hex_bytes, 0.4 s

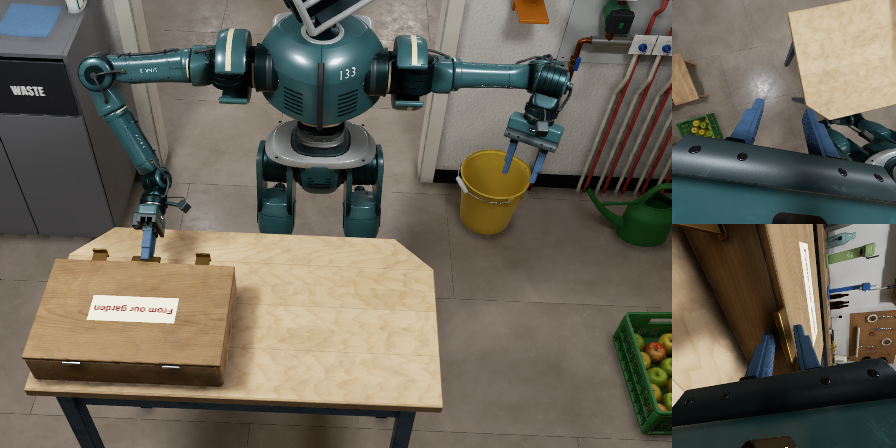R -420 1489 1176, -2 34 -94, -1 -94 -34, 26. L 436 1165 1175, -17 93 -34, -90 0 45, 50. Base. Camera 1586, 2 75 66, 100 -3 0

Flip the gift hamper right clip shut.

7F77F073B83E7E680AC478008008008008008008BE800800800
